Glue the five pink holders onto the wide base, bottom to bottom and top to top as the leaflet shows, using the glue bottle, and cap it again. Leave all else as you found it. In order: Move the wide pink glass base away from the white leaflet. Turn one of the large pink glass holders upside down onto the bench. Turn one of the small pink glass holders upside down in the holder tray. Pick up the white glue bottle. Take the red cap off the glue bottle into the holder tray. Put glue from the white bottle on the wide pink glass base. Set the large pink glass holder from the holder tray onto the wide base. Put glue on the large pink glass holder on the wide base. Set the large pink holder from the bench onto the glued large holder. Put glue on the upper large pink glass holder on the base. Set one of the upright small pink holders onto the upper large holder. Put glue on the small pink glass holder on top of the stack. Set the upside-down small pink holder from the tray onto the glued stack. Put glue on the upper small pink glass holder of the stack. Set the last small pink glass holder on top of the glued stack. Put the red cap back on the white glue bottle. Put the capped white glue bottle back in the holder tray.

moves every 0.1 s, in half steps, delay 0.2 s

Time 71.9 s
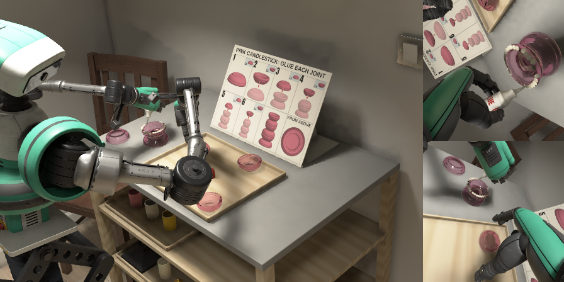C530 R457715644499600500479500598096t515488623i524604625m506606625r490540566l479539559e467694542 L426715696492547588404474505026t515476624i524435625m507436625r490457556l478458551e329682685

L533500498
L532498491
L530496488
L524486489
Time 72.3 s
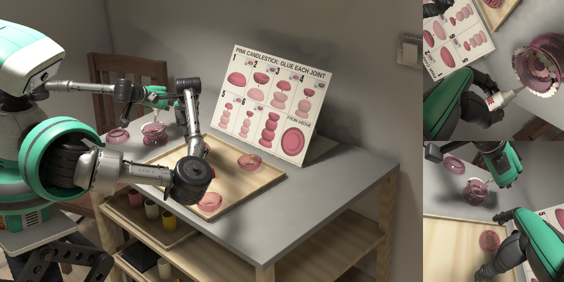C530 R457715644499600500479500598096t515488623i524604625m506606625r490540566l479539559e467694542 L433715698492547588404474505026t515476624i524435625m507436625r490457556l478458551e335683684

L514476492
L504480495
hold
hold
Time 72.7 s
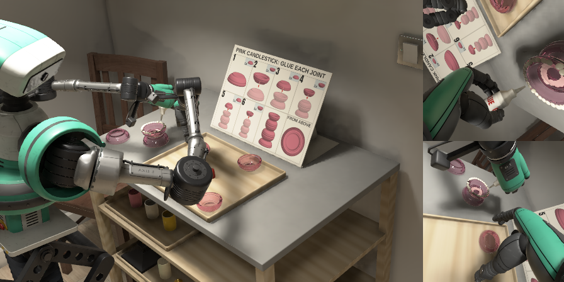C530 R457715644499600500479500598096t515488623i524604625m506606625r490540566l479539559e467694542 L438712696492547588404474505026t515476624i524435625m507436625r490457556l478458551e340682683

L500498500
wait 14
L500496500
L497478502498500501500
L490458510493500504500
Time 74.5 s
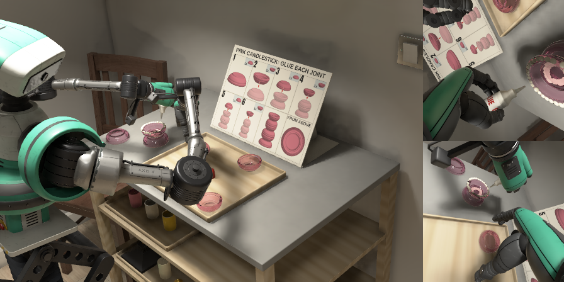C530 R457715644499600500479500598096t515488623i524604625m506606625r490540566l479539559e467694542 L438712695492547588404474505026t515476624i524435625m507436625r490457556l478458551e340682683

L473436529480498513500
R497500502 L454420549468498525500t503480495m499509496e479444512
R482502513 L444410559459500530500
R465504527 L443408562458500531500
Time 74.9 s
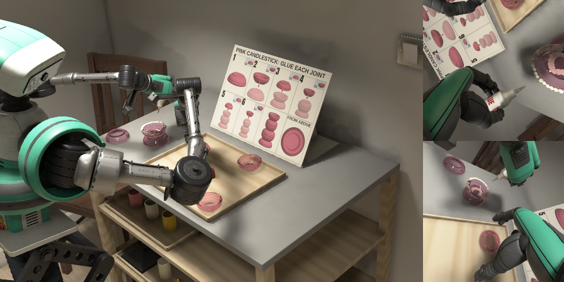C530 R457715644499600500479500598096t515488623i524604625m506606625r490540566l479539559e467694542 L436704698489552585405470506026t515476624i524435625m507436625r490457556l478458551e339679684

R440510545 L445412561458500531500
R421516560e482502563 L447420557461500529500
R412518568 L458436544469500522500
R408516570 L469454531477498515500
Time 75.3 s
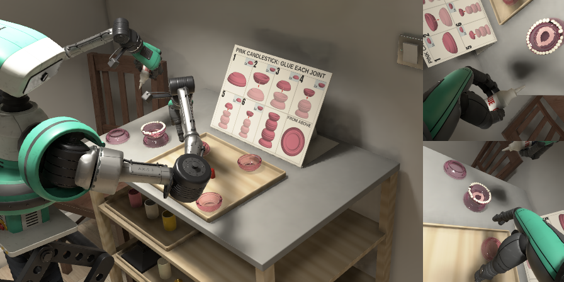C530 R450716649499600500479500598096t515488623i524604625m506606625r490540566l479539559e466695547 L424687710476570567413453518026t516476624i524435625m507436625r490457556l478458551e337667685

R406514569 L484476516489498509500
R407514571
R408516570
R411516571 L500500500500500500500
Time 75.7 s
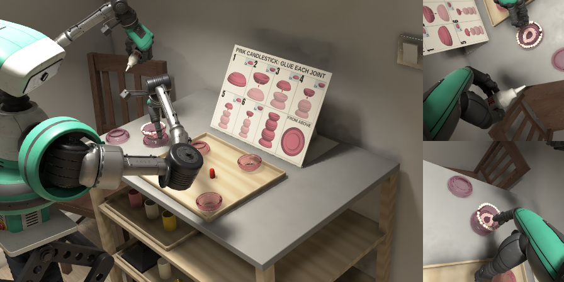C530 R429720666499600500479500598096t515488623i524604625m506606625r490540566l479539559e457695567 L417677717467578554419447527026t516476624i524435625m507436625r490457556l478458551e341661684

R410516569502500499500
R409516567e440484568 L499498498
R409516567e444462568
R414514567502500499500e446446563
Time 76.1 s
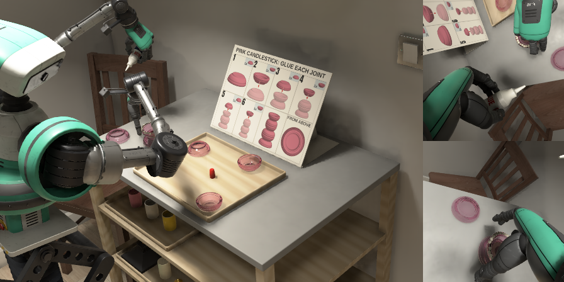C530 R410723680499600499479501598096t515488623i524604625m506606625r490540566l479539559e445694582 L417677717467578554419447527026t516476624i524435625m507436625r490457556l478458551e341661684

R431512553e452452550
R452508536e463466532 Lt501481495m499508497
R477504515e483482514
R493500504
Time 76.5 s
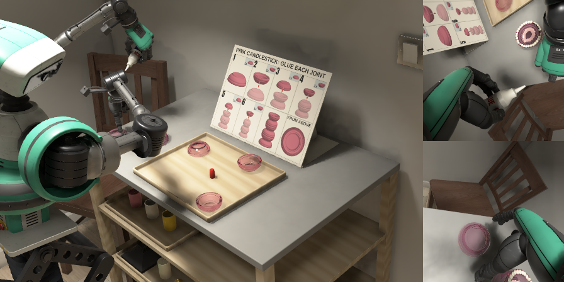C530 R395726692500600499479501598096t515488623i524604625m506606625r490540566l479539559e436686592 L416677717467577554419447527026t516476624i524435625m507436625r490457556l478458551e341661684

hold
hold
L500500500
hold
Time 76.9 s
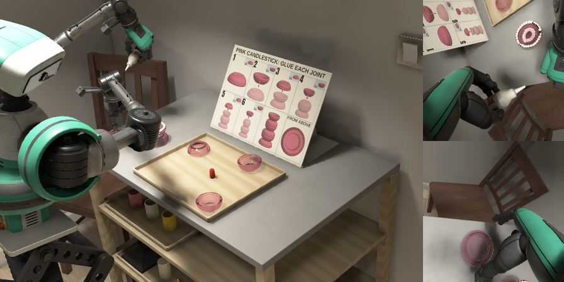C530 R392727694500600500479500598096t515488623i524604625m506606625r490540566l479539559e434683594 L417677716467577554419447527026t515476624i524435625m506436625r490457556l478458551e341661684

hold
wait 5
R500518500e501498502
R500540500e501498502
R501556502e497510499
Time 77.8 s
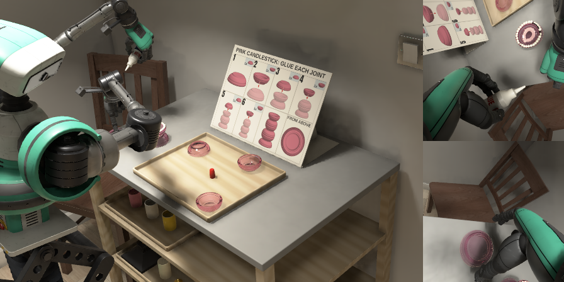C530 R392727694500600500479500598096t515488623i524604625m506606625r490540566l479539559e434684594 L417677717467577554419447527026t515476624i524435625m506436625r490457556l478458551e341661684

R501558502
R499546498
R499522498
hold
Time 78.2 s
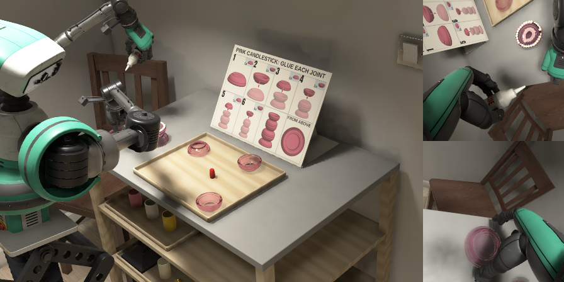C530 R392738694500600500479500598096t515488623i524604625m506606625r490540566l479539559e433686594 L417677717467577554419447527026t515476624i524435625m506436625r490457556l478458551e341661684

R499502498
R499500498
hold
hold
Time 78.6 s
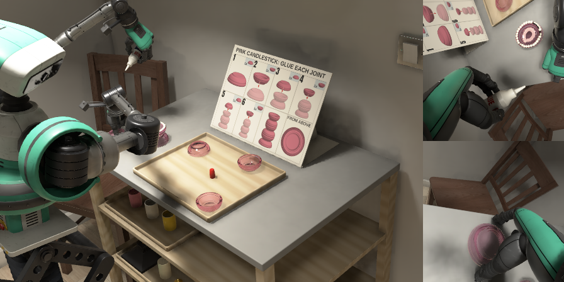C530 R392740694500600500479500598096t515488623i524604625m506606625r490540566l479539559e433687593 L417677716467577554419447527026t515476624i524435625m506436625r490457556l478458551e341661684

hold
hold
hold
R500500500
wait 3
R499502498t500506501i500498500m500498500 L495490519
R499504498t500512501i500493500m500493500 L488484539
R500504500t500516501i500489500m500488500 L481494556
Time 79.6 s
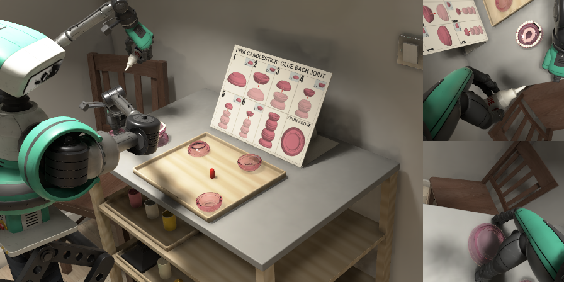C530 R392740694500600500479500598096t515488623i524604625m506606625r490540566l479539559e433687593 L417677717467577554419447527026t515476624i524435625m506436625r490457556l478458551e341661684

Rt500512500i500491499m500488500 L481508561
Rt500499500i500494500m500487500 L487510542
Rt500505501i499497501m500500501 L494504515
Rt500513501i499494502m500499501r500500498l500500498
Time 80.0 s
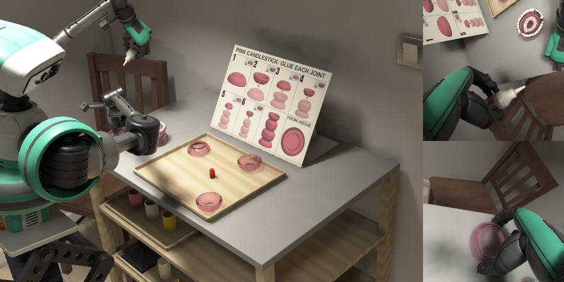C530 R392741694500600500479500598081t515500624i524596625m506597625r490540566l479539559e433687593 L413677727467578554419447527026t515476624i524435625m506436625r490457556l478458551e341660684

Rt501523500i499493501m500498500r500500497 L501498497
Ri499491501m500496500l501500497
Ri499489501m500494500r500500497
R498500501m500493500r500500497l501501498
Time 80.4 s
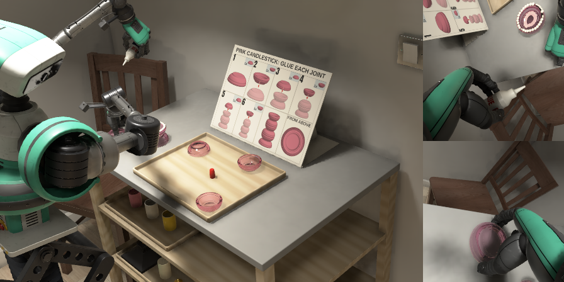C530 R392741694500600500479500598080t515501625i524596626m506596626r490540564l478540558e433687593 L413677729467577554419447527026t515476624i524435625m506436625r490457556l478458551e341660684

R498496501l500501498
R497486499r500500497l500500498
R499468498i499488501l500500498
R505436497500504500500e514466501
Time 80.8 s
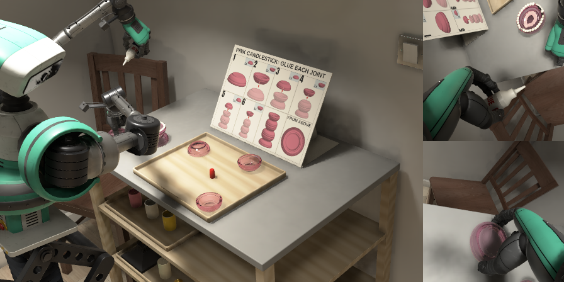C530 R392740694500600500479500598079t515503624i524596625m506596625r490540560l479540555e433687593 L413677729467577554419447527026t515476624i524435625m506436625r490457556l478458551e341660684

R511408496500506500500r500501498l500501498e522438502
R519392494500510500500e525424500
R529388491500514500500e527418494
R548398484500520500500r499501499l500501499e534428483
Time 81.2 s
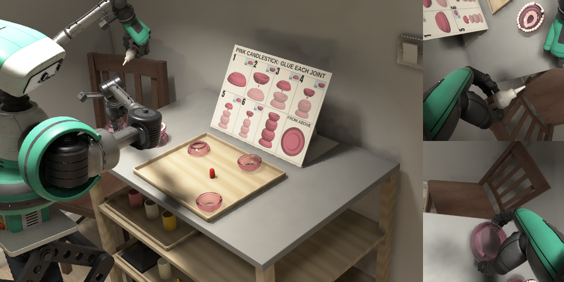C530 R393726694500600500482500598078t515503624i524596625m506596625r490541558l479541552e437676593 L413677729467577554419447527026t515476624i524435625m506436625r490457556l478458551e341660684

R571414479500528500500e539444476
R588452473498538501500e543472467 Lt500481495i498511497m500508497
R599488472498544501500t500518500r500501499e544498464
R593534470500542500500
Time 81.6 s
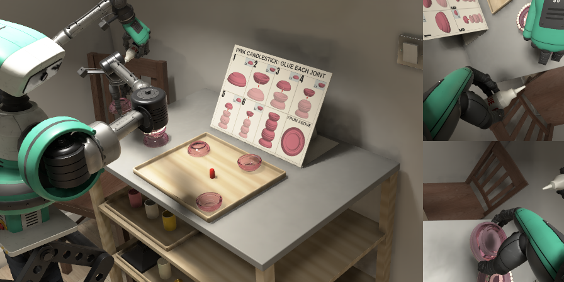C530 R403709691500600500495500600078t515503624i524596625m506596625r490542557l478542551e443666590 L413677729467578554419447527026t515476624i524435625m506436625r490457556l478458551e341660684

R579564474499536498500
R555566483499524498500
R534550490499514498500
R513526495
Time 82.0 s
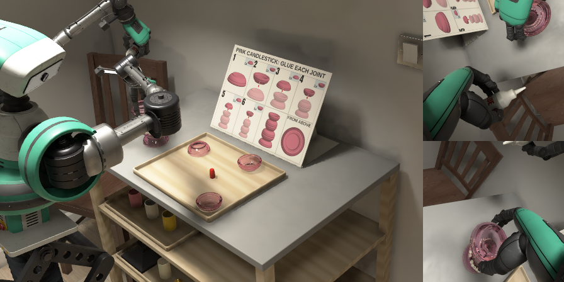C530 R421713685500600500525500597078t515503624i524596625m506596625r490542556l478542551e451668583 L413677729467577554419447527026t514476624i523436625m507436625r490457556l478458551e341660684

Lt503481496
R500500500500500500500
hold
R500500500t502518500m501493500r500501500
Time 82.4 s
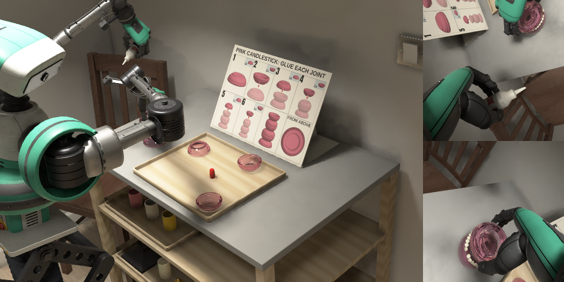C530 R426720684500600500531500595078t514503624i524596625m506596625r490542556l478542551e453671581 L413677729467577554419447527026t514476624i523436625m507436625r490457556l478458551e341660684

R501508497
R501520497
R503528498
R502528499
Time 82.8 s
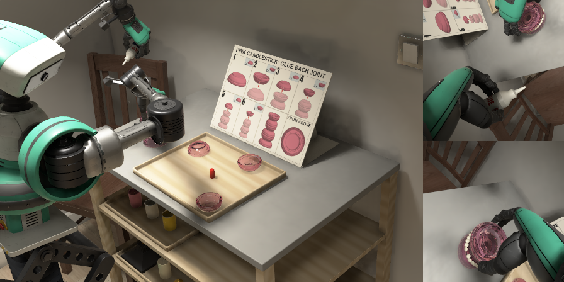C530 R426721684500600500531500595078t515503625i524596625m506596625r490543556l478542551e453672581 L413677729467577554419447527026t514476625i523436625m507436625r490457556l478458551e341660684

R502522499
R500512500501500502500
hold
hold
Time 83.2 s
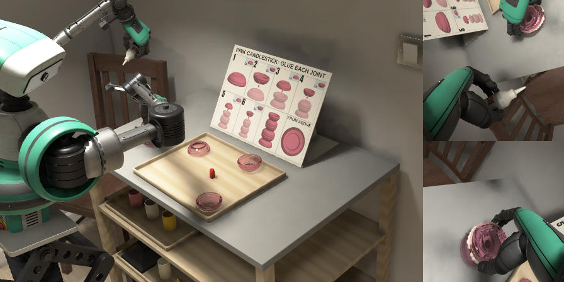C530 R427726684500600500531500595078t515502624i524595625m506595625r490543556l478542551e453675581 L413677729467577554419447527026t514476625i523436625m507436625r490457556l478458551e341660684

hold
Rt501509501i499494501m500497500
R501504497t500501500i500501500m500500501
Rt500499500m500501500
Rt500499500i500502500m500502500
Rt500498500i500502500m500502500 Lt503480495
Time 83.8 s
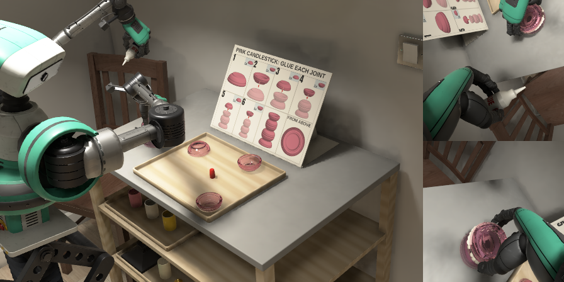C530 R427727684499600501531500595081t515501624i524597625m506597626r490543556l478542551e453675581 L413677729467577554419447527026t514476625i523436625m507436625r490457556l478458551e341660684

R502500499t500498500i500502500m500503500
R500494500t500490499i500506499m500508500r500498503l501498502e499490503
R500488500t500489499i499507499r500497504l500499503
R499478498i499505500r500498506l501498506
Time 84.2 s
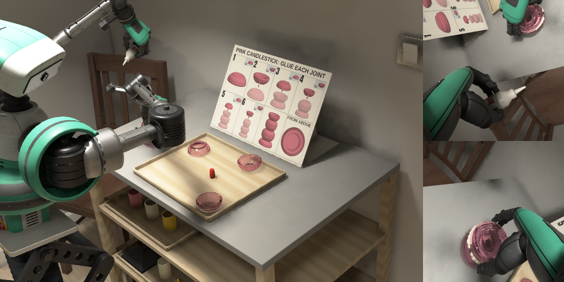C530 R427727683499600500531500595086t515498624i524599625m506599626r490543556l478542551e453675581 L413677729467577554419447527026t515476625i523435625m507436625r490457556l478458551e341660684

R503468496r500500504l500499504
R522460483500504500500r500500503
R547462465500510500500i500501500r500500502l500500502 L501500497502500499500
R571478446500514500500r500500502 L509508483507500496500
